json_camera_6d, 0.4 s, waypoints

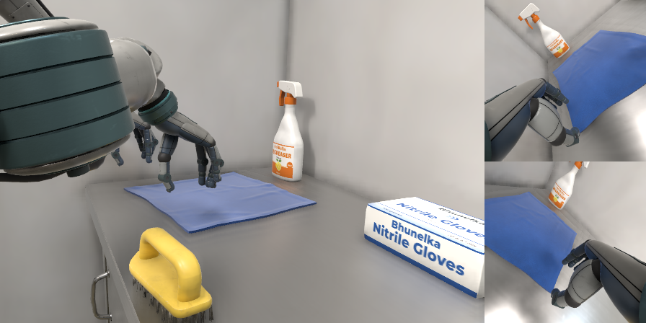R -98 36 694, -4 98 21, 81 -9 58, 55, tips 15 14 122, 21 81 123, 4 86 123, -12 83 120, -28 84 106. L -251 -8 902, -3 98 21, -81 10 -58, 54, tips 15 -14 122, 21 -80 124, 4 -86 123, -12 -82 120, -28 -84 106. Camera 276, 3 -98 -21
{"right": {"position": [-0.098, 0.036, 0.694], "rotation": [-0.584, -0.194, 0.789, 0.811, -0.094, 0.577], "gripper": 0.055, "thumb": [0.015, 0.014, 0.122], "index": [0.021, 0.081, 0.123], "middle": [0.004, 0.086, 0.123], "ring": [-0.012, 0.083, 0.120], "little": [-0.028, 0.084, 0.106]}, "left": {"position": [-0.251, -0.008, 0.902], "rotation": [0.592, 0.187, -0.784, -0.806, 0.103, -0.583], "gripper": 0.054, "thumb": [0.015, -0.014, 0.122], "index": [0.021, -0.080, 0.124], "middle": [0.004, -0.086, 0.123], "ring": [-0.012, -0.082, 0.120], "little": [-0.028, -0.084, 0.106]}}

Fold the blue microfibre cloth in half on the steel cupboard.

{"right": {"position": [-0.096, 0.037, 0.700], "rotation": [-0.581, -0.198, 0.789, 0.813, -0.102, 0.573], "gripper": 0.045, "thumb": [0.016, 0.021, 0.121], "index": [0.021, 0.074, 0.123], "middle": [0.004, 0.080, 0.123], "ring": [-0.012, 0.081, 0.120], "little": [-0.028, 0.082, 0.106]}, "left": {"position": [-0.251, -0.008, 0.903], "rotation": [0.590, 0.188, -0.785, -0.807, 0.102, -0.582], "gripper": 0.042, "thumb": [0.016, -0.026, 0.120], "index": [0.021, -0.072, 0.122], "middle": [0.004, -0.080, 0.122], "ring": [-0.012, -0.080, 0.120], "little": [-0.028, -0.082, 0.106]}}
